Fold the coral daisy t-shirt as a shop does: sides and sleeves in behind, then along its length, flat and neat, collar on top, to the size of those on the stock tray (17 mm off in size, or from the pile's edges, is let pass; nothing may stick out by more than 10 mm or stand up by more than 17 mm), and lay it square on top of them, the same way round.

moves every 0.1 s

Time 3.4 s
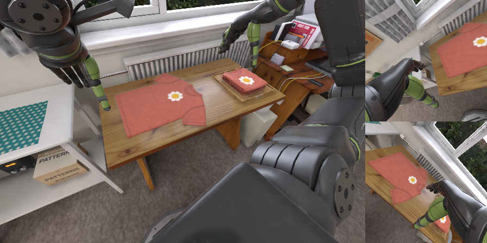C550 R541549357500600499439501579096t515488623i521606624m504606625r487607622l472604602e603553314 L448552317501600500562500422096t515512623i521394624m504394625r487393622l472396602e404514248 E462549

R499499499 L499499499
B502497498
B507487492
B514475485
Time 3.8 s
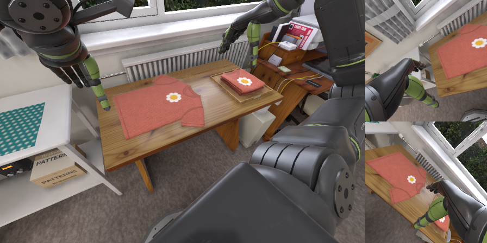C549 R541549357501600500439500579096t515488623i521606624m504606625r487607622l472604602e603553316 L448552318501600501562500422096t515512623i521394624m504394625r487393622l472396602e404514248 E462549

B520464478
B524456472
B527450469
B528447468
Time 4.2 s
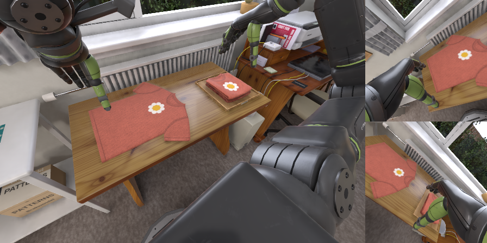C550 R541549357500600499439501579096t515488623i521606624m504606625r487607622l472604602e603553315 L448552317501600500562500422096t515512623i521394624m504394625r487393622l472396602e405514248 E462549

B527449468
B525453471
B522460475
B516470482
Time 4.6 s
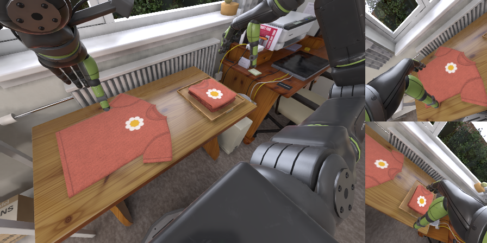C550 R540550356500600499439501579096t515488623i521606624m504606625r487607622l472604602e601553312 L447553316501600500562500422096t515512623i521394624m504394625r487393622l472396602e402513244 E462549

B510483489
hold
L498498495
hold
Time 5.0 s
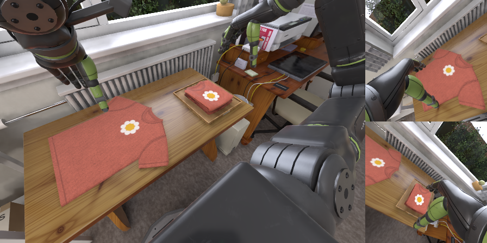C550 R540549356500600500439500579096t515488623i521606624m504606625r487607622l472604602e603553315 L447552316501600501562500422096t515512623i521394624m504394625r487393622l472396602e404514248 E462549

hold
hold
hold
hold
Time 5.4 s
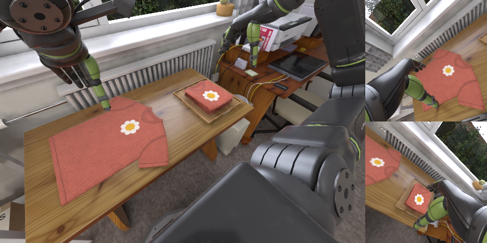C550 R541550357500600499439501579096t515488623i521606624m504606625r487607622l472604602e603553314 L448552317501600500562500422096t515512623i521394624m504394625r487393622l472396602e404514248 E462549

hold
hold
hold
E504500
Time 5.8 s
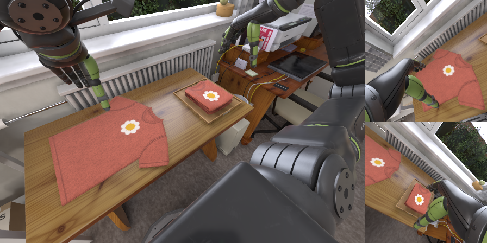C550 R541549357500600499439501579096t515488623i521606624m504606625r487607622l472604602e603553315 L448552317501600500562500422096t515512623i521394624m504394625r487393622l472396602e404514248 E462549

E524503
E553506
E577508
E583509
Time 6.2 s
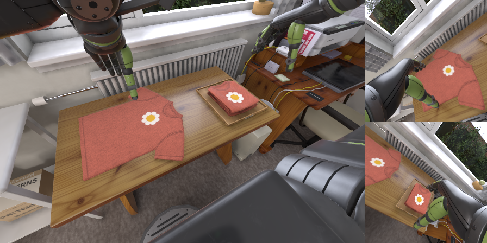C551 R568549345500600499458501591096t515488623i521606624m504606625r487607622l472604602e619552290 L469552327501600500543500410096t515512623i521394624m504394625r487393622l472396602e411513269 E475550

E566507
hold
hold
hold
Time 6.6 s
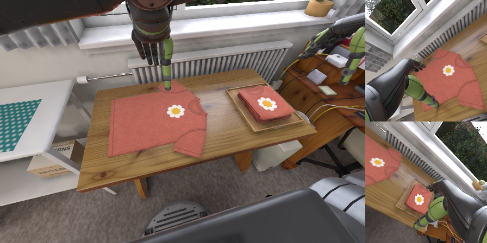C552 R587548331500600499475501597096t515488623i521606624m504606625r487607622l472604602e628552268 L486552331501600500526500403096t515512623i521394624m504394625r487393622l472396602e419513285 E486552

hold
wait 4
R500500500
R500500500500501501500
R501501501
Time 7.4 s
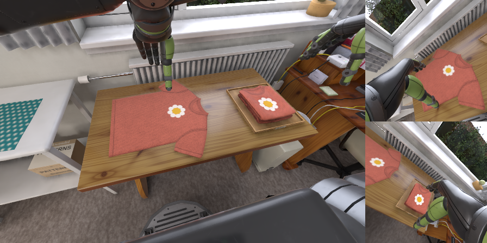C552 R588549331499600499476501597096t515488623i521606624m504606625r487607622l472604602e628552267 L487552331501600500526500403096t515512623i521394624m504394625r487393622l472396602e419513285 E486552

R502503502499502501500
R503504503499503502500
R503505503500503503500
R503506504500503503500e500509499 Le500500500
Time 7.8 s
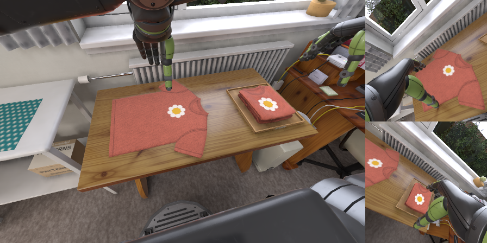C552 R589551332496600498479501598096t515488623i521606624m504606625r487607622l472604602e628553266 L487552331501600500526500403096t515512623i521394624m504394625r487393622l472396602e419513285 E486552

R504508504499504503500e499510501
R504509506499504504500e499509500
R504511507498504504500e500510498
R503512507498505504500e499510500
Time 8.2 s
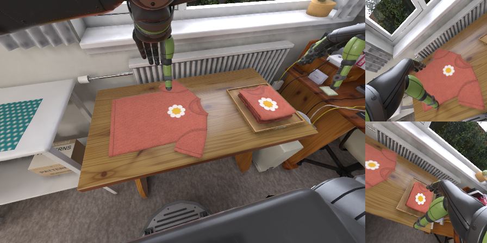C552 R591555335491600497484502599096t515488623i521606624m504606625r487607622l472604602e628557266 L487551331501600500526500403096t515512623i521394624m504394625r487393622l472396602e419513285 E486552

R502513508498505505500e499512500
R501515510499504505500e498514502
R500517511498504505500e497516504
R498517512498504505500e496515506
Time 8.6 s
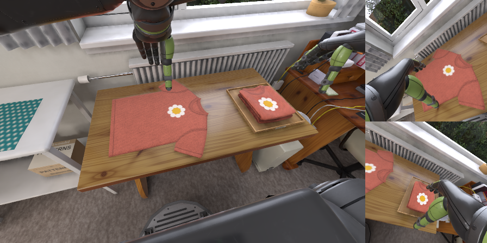C552 R591563340482598494491504600096t515488623i521606624m504606625r487607622l472604602e627563267 L487551331501600500526500403096t515512623i521394624m504394625r487393622l472396602e419513285 E486552

R495518513498503506500e496515505
R493519513498503506500e495515507
R490519515498503505500e494515510
R487520516498502505500e493515512
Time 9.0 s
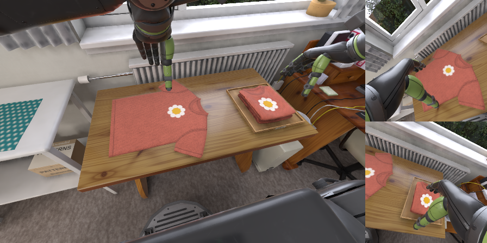C552 R588571346474596491495508600096t515488623i521606624m504606625r487607622l472604602e625569271 L487552331501600500526500403096t515512623i521394624m504394625r487393622l472396602e419513285 E486552

R483519516498501505500e492515513
R480519517498500504500e491513515
R476517518499500503500e490511517
R474516518499499503500e488512519
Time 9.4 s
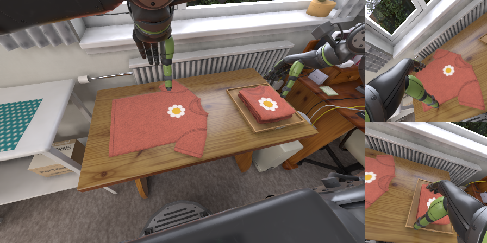C552 R579580354468594488495511599096t515488623i521606624m504606625r487607622l472604602e621574277 L487551331501600500526500403096t515512623i521394624m504394625r487393622l472396602e419513285 E486552

R471515517499498502500e487510521
R469513517499498501500e487507521
R468511517500498501500e487504521
R467508516500497500500e488501520
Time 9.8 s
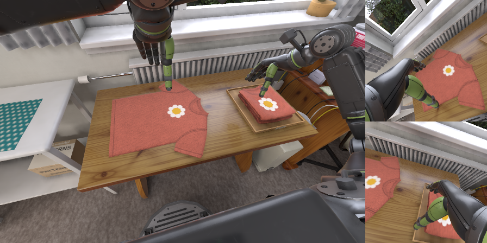C552 R565586361466593485491512599096t515488623i521606624m504606625r487607622l472604602e616577287 L487552331501600500526500403096t515512623i521394624m504394625r487393622l472396602e419513285 E486552

R466507514501496499500e487498521
R466505514501496498500e487496521
R467503513502497497500e488493520
R469502511502497496500e488492519
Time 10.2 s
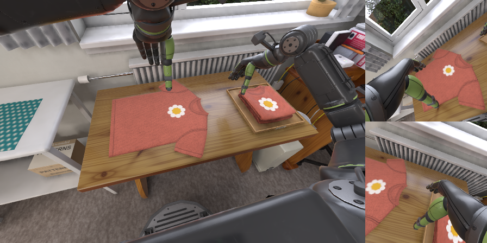C552 R552589367469594484485512598096t515488623i521606624m504606625r487607622l472604602e609575296 L487552331501600500526500403096t515512623i521394624m504394625r487393622l472396602e420513285 E486552

R471500510503497495500e488490518
R473499510503497495500e488487518
R474498509503497495500e489487516
R477498508504497495500e490487514
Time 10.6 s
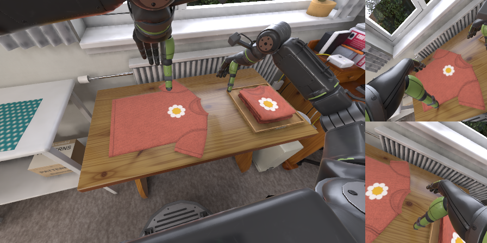C552 R540589372478596486481510598096t515488623i521606624m504606625r487607622l472604602e604570304 L487552331501600500526500403096t515512623i521394624m504394625r487393622l472396602e420513285 E486552

R480497507504497494500e490487513
R483496507504498494500e490487512
R485496506504498494500e492486510
R487496506504498494500e492487509
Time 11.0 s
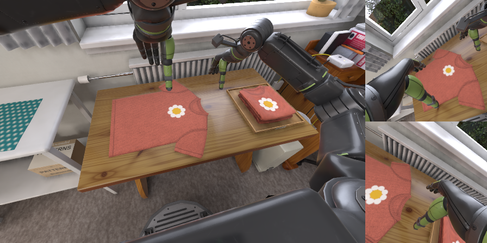C552 R531589376488599492477506597096t515488623i521606624m504606625r487607622l472604602e600564310 L487552331501600500526500403096t515512623i521394624m504394625r487393622l472396602e420512285 E486552

R489495505504499495500e494486507
R491495504504499496500e496487505
R493496504503499496500e495490505
R495496503503499496500e494493505
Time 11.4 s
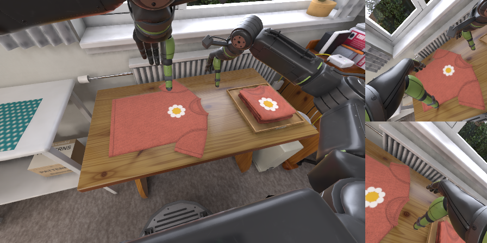C552 R528587378495600496476502597096t515488623i521606624m504606625r487607622l472604602e597558313 L487552331501600500526500403096t515512623i521394624m504394625r487393622l472396602e420512285 E486552

R496496503503500496500e495493504
R497497502e498493502
R497497501501500499500e498494502
R498498500501499499500
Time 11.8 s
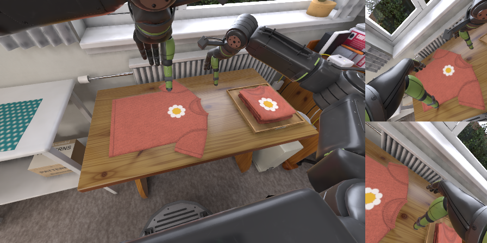C552 R527587380499600499476500597096t515488623i521606624m504606625r487607622l472604602e596555314 L487552331501600500526500403096t515512623i521394624m504394625r487393622l472396602e420513285 E486552

R499498499
hold
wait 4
R499498498
R499497497
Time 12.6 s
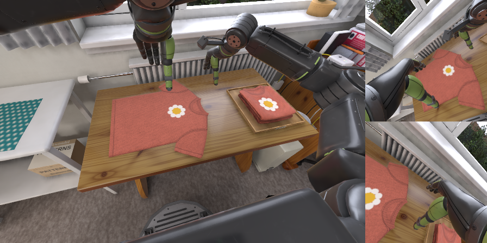C552 R527586380500600500475500597096t515488623i521606624m504606625r487607622l472604602e596555314 L487552331501600500526500403096t515512623i521394624m504394625r487393622l472396602e420512285 E486552

R499497498
hold
hold
R498501500t500510501i500490501m500489500r500489500l500492504 L494503502t500490501i500510501m500511500r500511500l500508504
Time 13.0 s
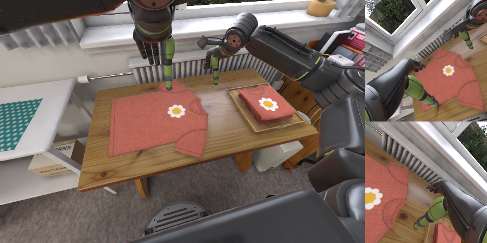C552 R526586380500600500475500597096t515488623i521605624m504606625r487606622l472604602e596555314 L487552331501600500526500403096t515512623i521395624m504394625r487394622l472396602e420512285 E486552

R496503501t500512501i500488501m500488500r500488500l500491505 L489508504t500489501i500512501m500512500r500512500l500509505
R495505501t500513501i500487500m500488500r500489500 L485512506t500487501i500513500m500512500r500511500
R495505501t500512500i500489500m500488500r500488500l501493503 L483513508t500488500i500511500m500512500r500512500l501507503
R494505502t500512500i500488500m500488500r500488500l501491503 L481515509t500488500i500512500m500512500r500512500l501509503
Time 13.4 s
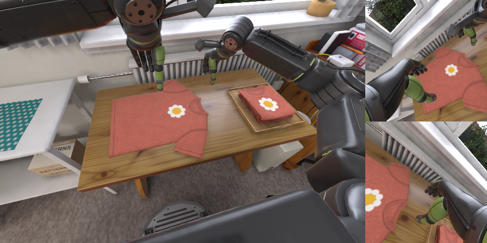C552 R525589381500600500475500597067t515506625i521587625m504588625r488588622l472593608e594556315 L480557334501600500526500403067t515494625i521413625m504412625r488411622l472407608e415516285 E486552

R494506502t500511500i500488500m500488500r500488500l500490502 L480516509t500489500i500512500m500512500r500512500l500511502
R493507503t500504500i500498500m500499500r500494500l500492501 L478518510t500496500i500502500m500501500r500506500l500508501
R493508503t501518498i500492499m500496499r500495500l500493500 L476519512t501482498i500508499m500504499r500505500l500507500
R492508503t500503500i500498500m500496500l500496500 L474521513t500497500i500502500m500504500l500503500
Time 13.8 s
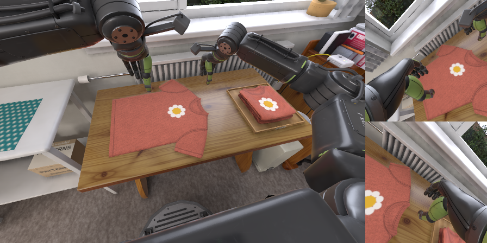C552 R522592383500600500475500597043t516520624i521577625m504581625r488579622l473581610e592557316 L471566340501600500526500403044t516480624i521423625m504419625r488421622l473419610e408522284 E486552

R492509503t500502500i500497500m500498500 L474522513t500498500i500503500m500502500l500502500
R492509504t499495500i500501500m500498500 L473523513t499505500i500499500m500502500
R492509504 L472523514m500501500e484514494
R491509504t500498500 L471524514
